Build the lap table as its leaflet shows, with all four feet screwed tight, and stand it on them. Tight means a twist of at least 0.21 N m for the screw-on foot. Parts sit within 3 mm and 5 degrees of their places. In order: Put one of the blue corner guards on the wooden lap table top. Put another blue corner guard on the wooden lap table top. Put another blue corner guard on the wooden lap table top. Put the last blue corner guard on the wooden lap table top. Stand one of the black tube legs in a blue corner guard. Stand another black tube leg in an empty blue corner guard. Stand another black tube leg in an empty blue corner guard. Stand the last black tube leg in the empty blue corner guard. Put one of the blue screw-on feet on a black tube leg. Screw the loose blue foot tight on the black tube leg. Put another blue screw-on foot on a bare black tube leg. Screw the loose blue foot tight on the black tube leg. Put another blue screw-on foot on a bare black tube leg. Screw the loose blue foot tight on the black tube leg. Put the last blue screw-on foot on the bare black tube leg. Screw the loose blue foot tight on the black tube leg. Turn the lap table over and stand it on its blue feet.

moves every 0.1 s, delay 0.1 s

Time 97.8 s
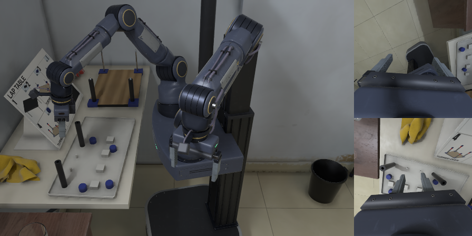C536 R398688481482598496471499596042e450606548 L513667414500600500411500545110e550594482

R501510438497493505500
R500515457498495504500
R500519477499497503500
R500513493
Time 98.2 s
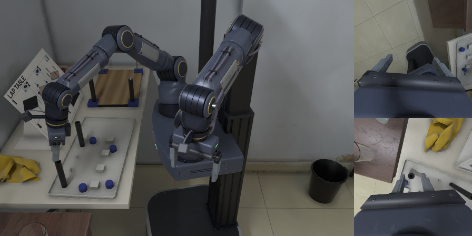C536 R397694458478597492463499593042e449618530 L513667414500600500411500545110e550594482

hold
R500499502499500500500
R500499502
R500501502
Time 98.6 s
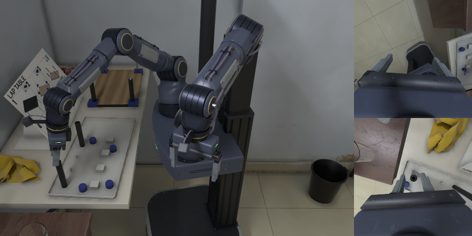C536 R397696457477597491462499593042e449620528 L513667414500600500411500545110e550594482

R500508501
R500515501
R501520501
R501521502
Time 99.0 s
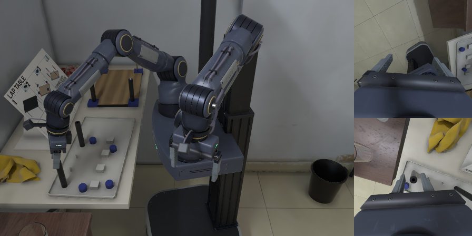C536 R397701457477597491462500593042e448621528 L513667414500600500411500545110e550594482

R500518502
R500515502
R501510501
hold
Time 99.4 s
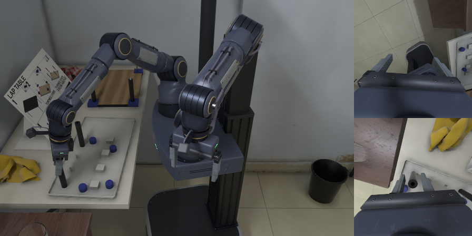C536 R397708457477597491462500593042e447623527 L513667414500600500411500545110e550594482

hold
R501498501500500500460
R501499501500500500460
R500499501500500500460
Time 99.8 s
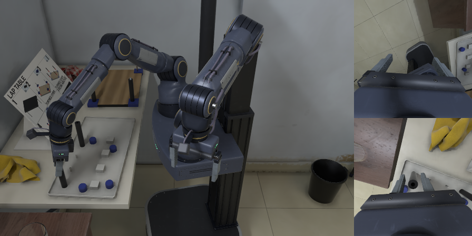C536 R397709457477597491462499593042e447624526 L513667414500600500411500545110e550594482

hold
R500499501500500500473
R501499501
hold
hold
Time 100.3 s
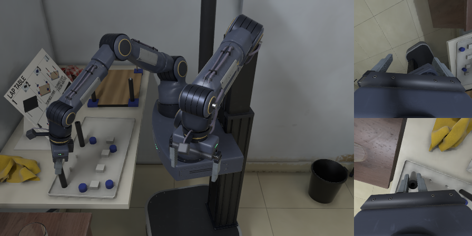C536 R397709457477597491462499593020e447624526 L513667414500600500411500545110e550594482

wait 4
R501499502
hold
hold
hold
R500483503
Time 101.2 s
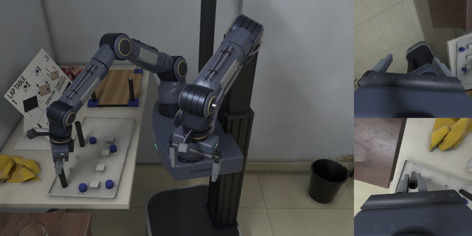C536 R397709457477597491462499593020e447623526 L513667414500600500411500545110e550594482

R500467507
R499454523500502500500
R498454540500504500500
R497452552500505500500
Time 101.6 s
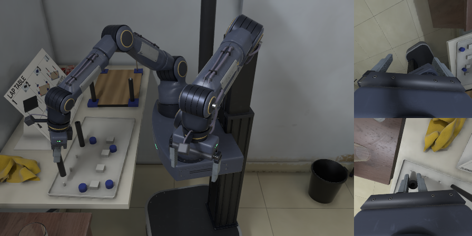C536 R397693466477597492465500594020e449613535 L513667414500600500411500545110e550594482

R498454554500505500500
R498456554500505500500
R497458555500506500500
R497463557501506499500
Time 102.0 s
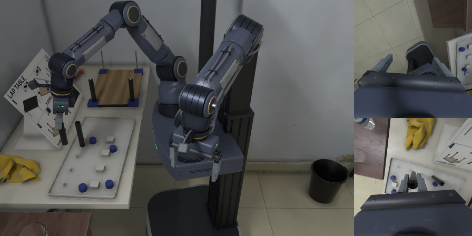C536 R397677485476597492471500596020e454603550 L513667414500600500411500545110e550594482

R497468562501507499500
R497479565500507500500
R496487568500507500500
R495494571500507500500
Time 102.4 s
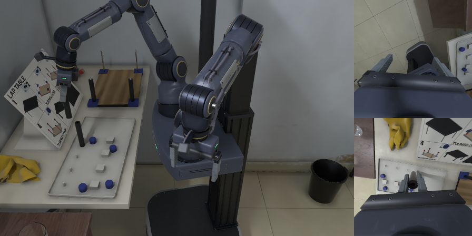C536 R396666510475597495480500598020e461594568 L513667414500600500411500545110e550594482

R495497572501507500500
R496500572501507500500
R496501571500507500500
R497500572500507500500
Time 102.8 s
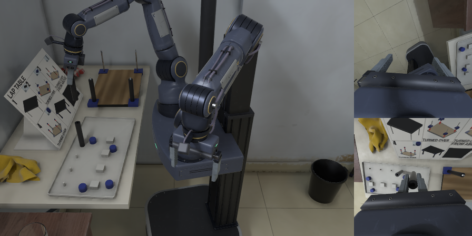C536 R395665539475597498490500599020e469591585 L513667414500600500411500545110e550594482

R498499570500507500500
R498499569501507500500
R498499569501508500500
R498498567500507500500
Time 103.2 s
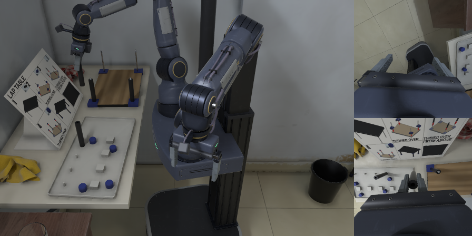C536 R395665568475597500499500600020e479591598 L513667415500600500411500545110e550594482

R498498569500507500500
R497499570500507500500
R497499569501507500500
R498498568501507500500
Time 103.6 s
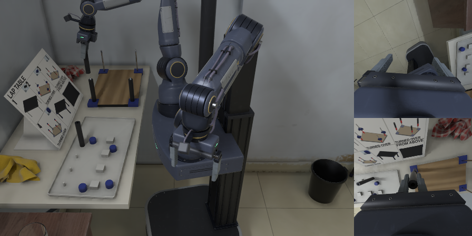C536 R396665596475597502510501600020e486592604 L513667415500600500411500545110e550594482

R498497567500507500500
R498498567500508500500
R497499567501507500500
R496500567501507500500
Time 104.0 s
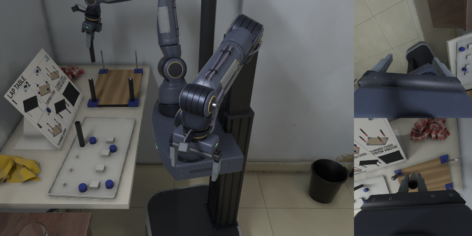C536 R396665624476597504520501598020e485592604 L513666415500600500411500545110e550594482

R496500569500507500500
R496501569500508500500
R496501569501507501500
R497503563501507501500
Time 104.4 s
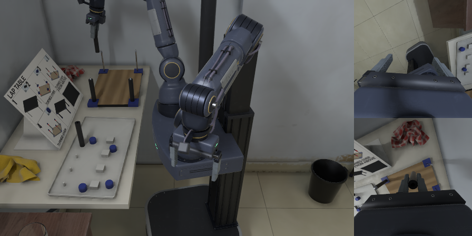C536 R395665653477597507530501595020e474594604 L513666415500600500411500545110e550594482

R498505552501505500500
R500510533501504500500
R500515515
R501511503
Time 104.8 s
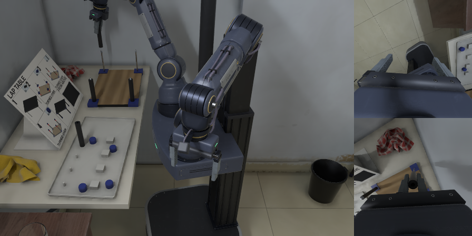C536 R395669671477597509536500593020e462601609 L513666415500600500411500545110e550594482

hold
hold
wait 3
R500499498
R500499497
